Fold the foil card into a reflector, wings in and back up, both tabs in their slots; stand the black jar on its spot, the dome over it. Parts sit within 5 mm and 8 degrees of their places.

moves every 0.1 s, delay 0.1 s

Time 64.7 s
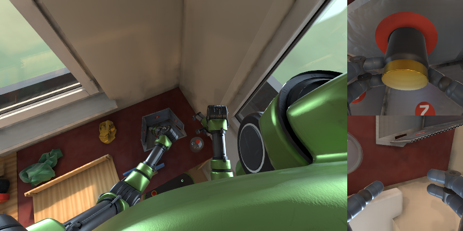C563 R532700339466583544453445569059t500461637i512538639m488538639e542653241 L477730343507590543401500515045t500533630i512467630m488473629e451653244

L501504500
hold
L500503499
hold
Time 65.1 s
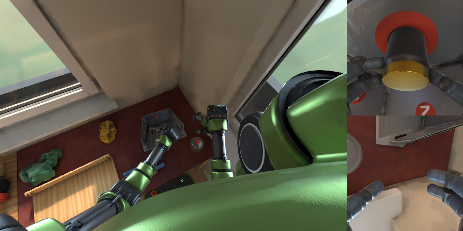C563 R532700339466583544453444569059t500461637i512538639m488538639e542653241 L477731343507590543401500515045t500533630i512468630m488473629e452653244

hold
L500503499t500496499i500504500m500501500
Lt500501500i500501500m500500501
Lt500502502i500499502m500498500
Lt500502505i500497505m500497500
Lt500503506i500497506m500496502
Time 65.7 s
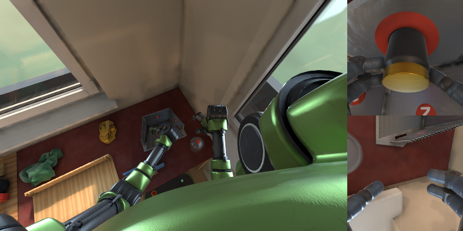C563 R532700339466583544453444569059t500461637i512538639m488538639e542653241 L477731343507590543401500515049t500535631i512466631m488472629e452653245

Lt500507511i500493511m500489513
Lt500506510i500495511m500486517
Lt500506508m500490513
Li500497505m500495506
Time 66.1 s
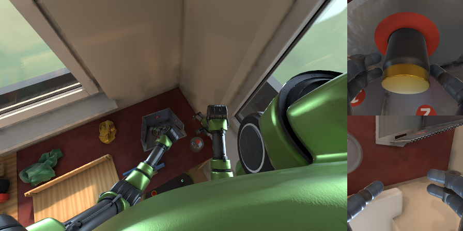C563 R532700339466583544453444569059t500461637i512538639m488538639e542653241 L477732343506590543401500515067t500542643i512459644m488458643e452653244

hold
L499487499i500498501
L498466499
R497499499501498498500t500494508i500504507m500504507 L494445499t500503500i500498500m500498500
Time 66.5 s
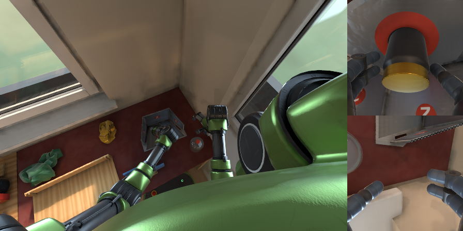C563 R532700339466583544453444569059t500461637i512538639m488538639e542653241 L477730343507590543401500515072t500545646i512456647m488456647e452653244

R492498499502493493500 L487433498
R487497498504489488500t500493506i500507506m500507506 L480429497500499500500t500505500i500496500m500496500
R484498496504486485500t500493502i500508503m500508503 L474428497t500503500
R483499493504485483500t500494501i500507501m500507501 L469430497500498500500t500504500i500495500m500495500
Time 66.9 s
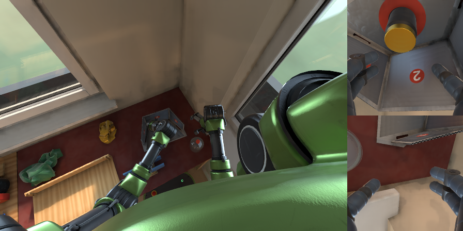C563 R530700339469585544445447564074t500453645i512545646m488545646e544653241 L473711343507590543401500514078t500549646i512453647m488453647e449654240

R484501489504485483500t500490500i500510500m500510500 L465431497t500503500
R486502486504484483500t500494500i500506500m500506500 L459436496500498500500t500504500i500495500m500496500
R489504482504484483500t500489500i500511500m500511500 L452442496m500497500
R492506479503485483500 L444452495500498501500
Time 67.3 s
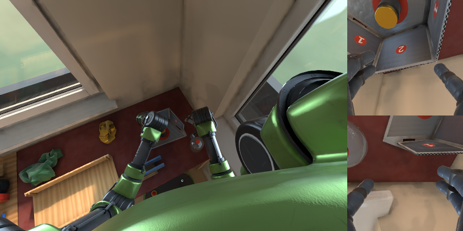C563 R525700336478588543426456552093t500444646i512555647m488554647e550652240 L462690342506590544401501513087t500553646i512448647m488449647e446655237

R495508476502485483500 L436463495500498501500
R499510474502485482500 L430474494500498501500
R503510472502485482500 L427484495
R508511470502485482500 L425492495500498501500
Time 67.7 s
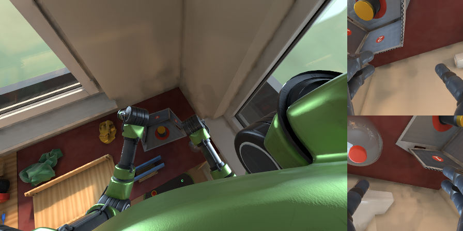C563 R524703329488590542412470538107t500437646i512562647m488561647e558651238 L443679341505590543401501511089t500554646i512447647m488447647e443655235

R512511470502486482500 L424499494
R517512470501486482500 L425506494500498501500
R521511470501486481500 L426514494501498501500
R520509475501488484500 L430524495
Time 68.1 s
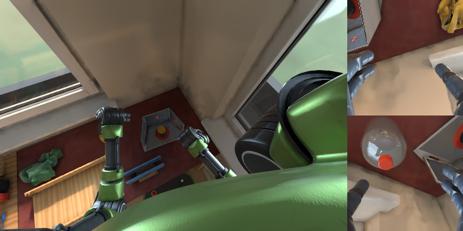C563 R528707321499590543403488523107t500437646i512562647m488562647e568648237 L420679340505590543401500510089t500554646i512447647m488447647e440656233

R515505483501492489500 L434534495501498500500
L441544495500498500500
L448553496500498500500
L455560497500498501500
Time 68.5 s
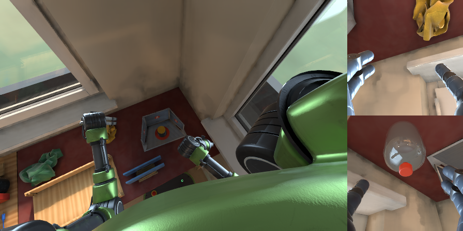C563 R533708316506590544401499514107t500437646i512562647m488562647e575645237 L400689339504590543400501508089t500554646i512447647m488447647e439656232

R500500499 L459564497501498501500
L468555497501498501500
L480537497
hold
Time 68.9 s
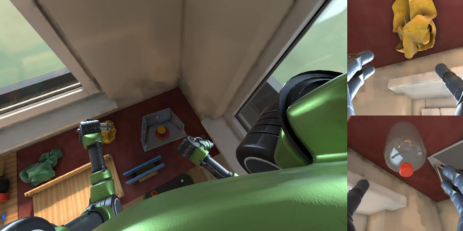C563 R533709315506590544401500514107t500437646i512562647m488562647e576645237 L388707338503590544400501507089t500554646i512447647m488447647e437656233

hold
hold
hold
hold
R500516502
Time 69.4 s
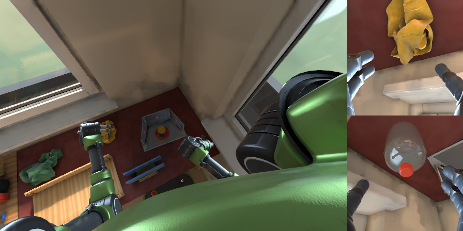C563 R533709315506590544401499514107t500437646i512562647m488562647e576645237 L386710338503590544400500506089t500554646i512447647m488447647e437656233

R500533505
R500545506t500504501i500497501m500497501
R500545505t500502500i500497500m500497500
R501538502i500498500m500499500
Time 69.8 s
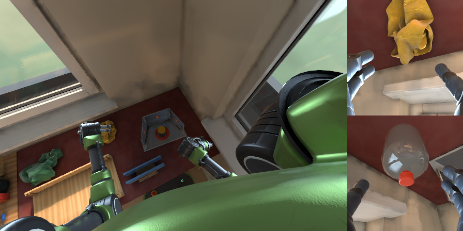C563 R533716317506590544401500514106t500438646i512561647m488561647e574646238 L386710338503590544400500506089t500554646i512447647m488447647e437656233

R501529501t500506501i500495501m500496501
R501518499t500500499i500499500m500500499
Rt500505500i500496500m500496500
R500504499t500499499i500501499m500500499
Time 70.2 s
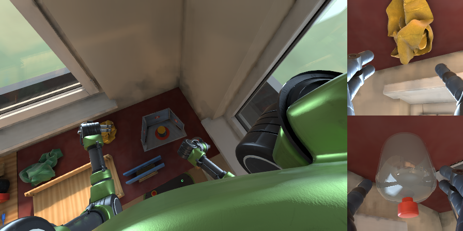C563 R533726318506590544401500514098t500442646i512557647m488558647e571648239 L386710338503590544400500506089t500554646i512447647m488447647e437656233

R500501499t500504500i500498500m500498500
Rt500502500i500498500m500498500
Rt500510500i500489500m500489500
Rt500511499i500489500m500489500
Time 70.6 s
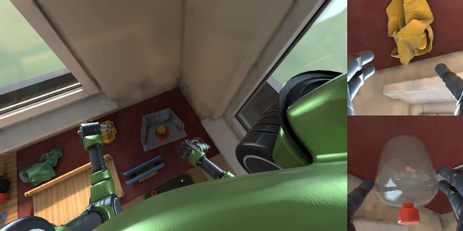C563 R533727318506590544401499514094t500444646i512555647m488556647e571648239 L386710338503590544400500506089t500554646i512447647m488447647e437656233

Rt500511496i500489496m500489497
Rt500501500i500500499m500501500
Rt500506501i500497501m500497501
Rt500512502i500493502m500493502
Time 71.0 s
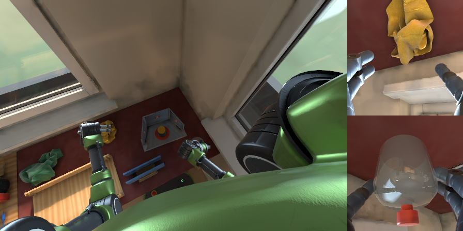C563 R533727317506590543401499514080t500451644i512548645m488548646e571648239 L386710338503590544400500506089t500554646i512447647m488447647e437656233

Ri500490501m500491500
Rt500514499i500486499m500486499
hold
Ri500487500m500488500
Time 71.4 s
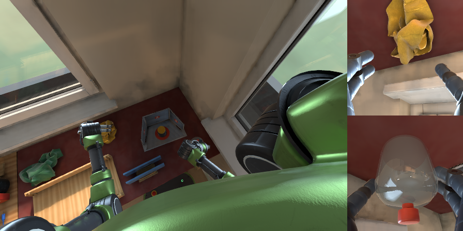C563 R533727317506590544401499514078t500453646i512548647m488548647e571648239 L386710338503590544400500506089t500554646i512447647m488447647e437656233

Ri500488500
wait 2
R500483499500499500500
R500465499500496500500
R498446500500492500500
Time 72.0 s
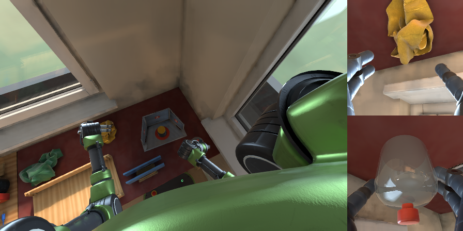C563 R533727317506590543401499514078t500452645i512548647m488548647e571648239 L386710338503590544400500506089t500554646i512447647m488447647e437656233

R493437502500489500500
R477441509501487500500
R461453516501486500500
R444470524501485500500
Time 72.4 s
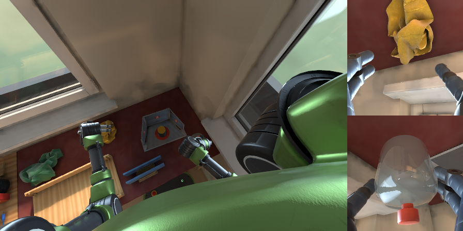C563 R531710318501590544400499505078t500452645i512548647m488548647e575645237 L386710338503590544400500506089t500554646i512447647m488447647e437656233

R435484528500484500500
R430492529500484500500
R429496529500484500500
R429497529500485500500
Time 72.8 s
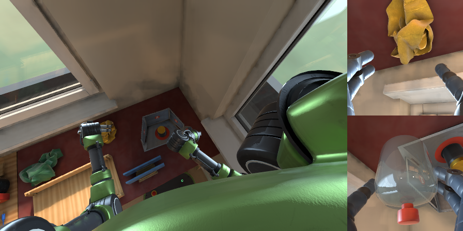C563 R513703326494590544401500488078t500452645i512548647m488548647e567651248 L386710338503590544400500506089t500554646i512447647m488447647e437656233

R429499529500485500500
R429502528500485501500
R432505526501485501500
R450505519501489501500
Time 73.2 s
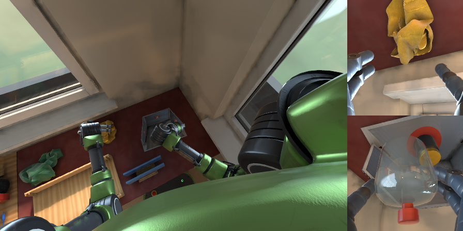C563 R491703335488590542404500473078t500452645i512548647m488548647e553655260 L386710338503590544400500506089t500554646i512447647m488447647e437656233

hold
hold
hold
hold
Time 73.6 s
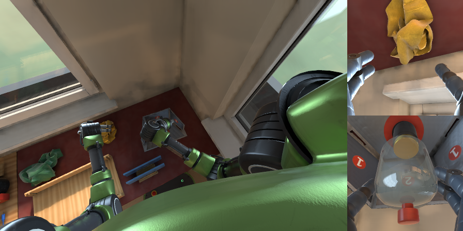C563 R479704340484590541407500464078t500452645i512548647m488548647e545656265 L387710338503590544400500506089t500554646i512447647m488447647e437656233

hold
R500512500
R499525500
R499536500
